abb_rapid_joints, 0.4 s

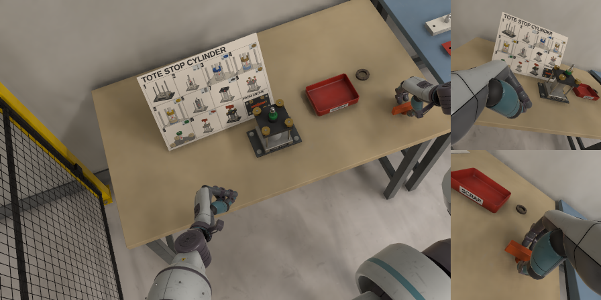R joints 117 79 -125 132 21 -59 93, 555 -370 41, 5 -1 -100, 97 -23 5, 35, tips 22 30 153, 30 86 154, 6 86 154. L joints -8 98 1 120 1 6 137, 578 315 143, 3 -77 -64, -100 -3 0, 0, tips 12 -55 151, 27 -55 152, 9 -54 92. Torso joints 452. Base. Camera 121 445 1350, 44 -14 -89, -52 -85 -12
T_ROB_R: MoveAbsJ [117.3,79.2,-125.3,131.5,21.3,-59.3,92.9], vmax, fine, tool0;
T_ROB_R: g_MoveTo 35.3;
T_ROB_R: Set_thumb [21.6,30.4,152.8];
T_ROB_R: Set_index [29.8,85.8,154.4];
T_ROB_R: Set_middle [5.7,86.5,154.2];
T_ROB_L: MoveAbsJ [-8.3,98.5,1.0,120.3,0.8,6.3,136.9], vmax, fine, tool0;
T_ROB_L: g_MoveTo 0.0;
T_ROB_L: Set_thumb [11.8,-55.5,150.6];
T_ROB_L: Set_index [26.6,-55.1,152.0];
T_ROB_L: Set_middle [8.5,-54.4,92.4];
Set_torso [451.8];
Set_base [0.0,0.0,0.0];

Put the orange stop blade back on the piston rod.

T_ROB_R: MoveAbsJ [117.1,79.1,-125.3,131.4,21.0,-59.2,93.2], vmax, fine, tool0;
T_ROB_R: g_MoveTo 31.1;
T_ROB_R: Set_thumb [21.6,33.4,152.8];
T_ROB_R: Set_index [29.8,82.8,154.4];
T_ROB_R: Set_middle [5.7,82.5,154.2];
T_ROB_L: Set_thumb [21.1,-51.0,153.1];
T_ROB_L: Set_index [24.7,-64.7,154.9];
T_ROB_L: Set_middle [8.5,-54.4,92.5];
Set_base [0.2,0.1,0.0];
